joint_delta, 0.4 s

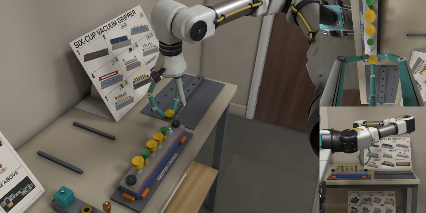R joints 124 65 -110 133 101 -87 96, 473 -265 107, 1 -1 -100, 86 -51 1, 24, tips 0 -19 198, 18 10 199, -15 9 199. Torso joints 256. Base. Camera 149 382 659, 39 -71 -59, -88 -47 -2

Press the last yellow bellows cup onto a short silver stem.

R491484503516500515531485t500509497i486493495m513494495 B500500500
